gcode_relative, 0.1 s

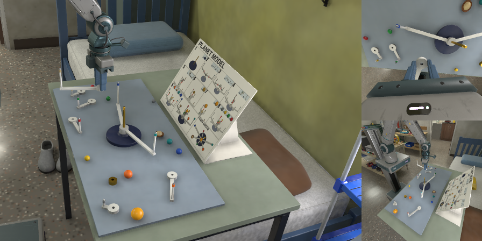R 504 101 165, -1 0 -100, 27 -96 -1, 29. Base. Camera 327 -1138 865, 31 77 -56, 95 -31 9

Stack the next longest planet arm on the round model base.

G91 G1 X12.2 Y-19.3 Z7.4 A0.0 B0.0 C-9.8 S0.2
